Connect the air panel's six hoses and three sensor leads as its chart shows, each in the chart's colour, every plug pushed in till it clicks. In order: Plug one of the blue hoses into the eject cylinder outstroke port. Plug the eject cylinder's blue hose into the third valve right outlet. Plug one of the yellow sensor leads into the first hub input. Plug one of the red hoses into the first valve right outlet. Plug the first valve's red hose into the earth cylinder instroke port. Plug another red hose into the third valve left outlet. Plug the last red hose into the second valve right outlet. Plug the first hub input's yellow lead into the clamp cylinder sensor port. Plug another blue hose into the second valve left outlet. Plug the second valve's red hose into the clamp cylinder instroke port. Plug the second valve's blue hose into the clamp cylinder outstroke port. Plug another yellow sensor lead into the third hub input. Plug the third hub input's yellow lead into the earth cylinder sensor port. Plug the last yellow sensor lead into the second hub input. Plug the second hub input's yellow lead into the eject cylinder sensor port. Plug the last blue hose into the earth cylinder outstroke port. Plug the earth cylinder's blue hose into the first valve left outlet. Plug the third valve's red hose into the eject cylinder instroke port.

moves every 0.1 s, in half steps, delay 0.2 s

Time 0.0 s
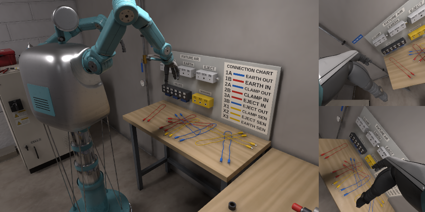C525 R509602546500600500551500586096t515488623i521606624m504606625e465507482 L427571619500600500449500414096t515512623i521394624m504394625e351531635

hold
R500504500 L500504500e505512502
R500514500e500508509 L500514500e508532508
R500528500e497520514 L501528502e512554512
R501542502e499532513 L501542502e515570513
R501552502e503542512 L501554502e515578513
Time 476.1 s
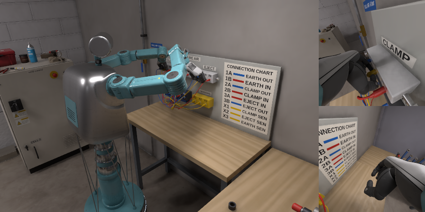C525 R550610557527590535565510424007t518531606i518563608m506543574e512587491 L502625687537589527564496424009t515470606i518437609m507455563e429588655

L500496496t502503500m500500506
L495490493
L492484491
L482476488t500500501m500500501
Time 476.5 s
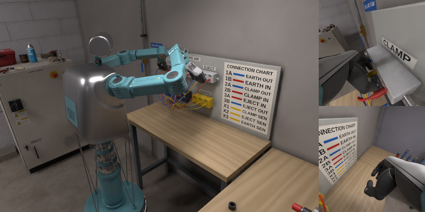C525 R550610557527590535565510424007t518531606i518563608m506543574e512587491 L502625687537589527564496423011t518472606i518435608m507457572e428587655

L471468484t500497500e477476523
L458462479e470470531
Re501502502 L445458474e458458534
L432456469e447444534
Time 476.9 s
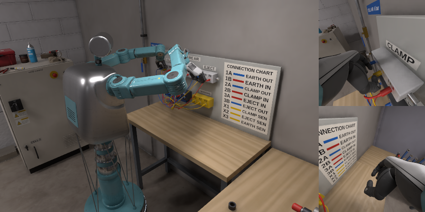C525 R550610557527590535565510424007t518531606i518563608m506543574e512587491 L498619684537589527564496423011t518472607i518435608m507457574e424583660

L419452464e439430529
L411458462e431422522
L407464467e428422514
L407478471e425428509
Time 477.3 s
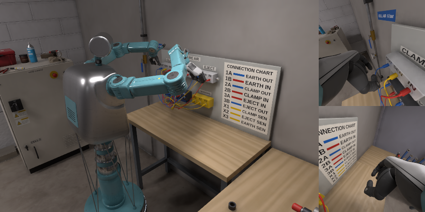C525 R550610557526590535565510424007t518531606i518563608m506543574e512587491 L483610677538588527564496423010t518471606i518435608m507457574e411569666

L410494478e426440506
L418506488e433458507
L430516496e447482514
L449520498499500503500e460478502
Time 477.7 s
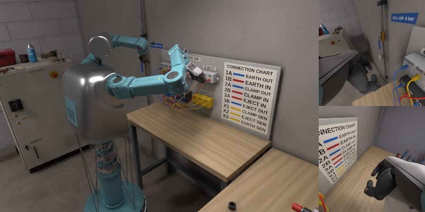C525 R550610557526590535565511424007t518531606i518563608m506543574e512587491 L464606671538588527564496423010t518471606i518435608m507457574e396557668

L468520501499502503500e469446468
L479514503498500501500e474434450
L488504503e485460465
hold
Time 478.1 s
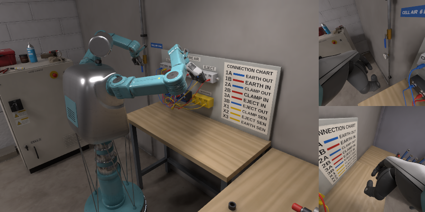C525 R550610557526590535565510424007t518531606i518563608m506543574e512587491 L454610671537589527563497423010t518471606i518435608m507457574e389548664

hold
hold
hold
hold
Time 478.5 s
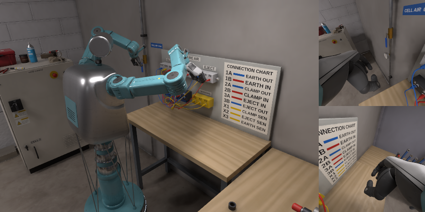C525 R550610557527590535565510424007t518531606i518563608m506543574e512587491 L453611672537589526564496423010t518471606i518435608m507457574e388547663

hold
hold
hold
hold
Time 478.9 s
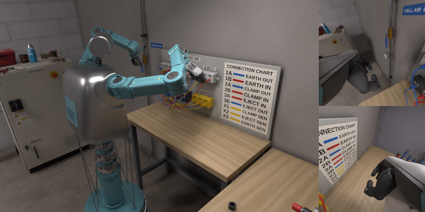C525 R550610557527590535565510424007t518531606i518563608m506543574e512587491 L453610672537589526564496423010t518471606i518435608m507457574e388547663

hold
hold
hold
hold
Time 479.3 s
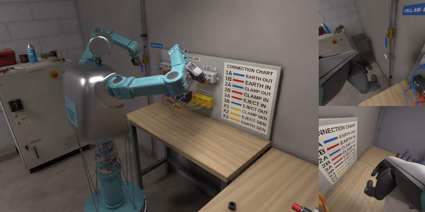C525 R550610557527590535565510424007t518531606i518563608m506543574e512587491 L453610672537589526564496423010t518471606i518435608m507457574e388547663

hold
hold
hold
hold
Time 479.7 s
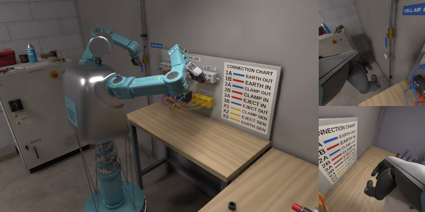C525 R550610557527590535565510424007t518531606i518563608m506543574e512587491 L453610672537589526564496423010t518471606i518435608m507457574e388547663

done
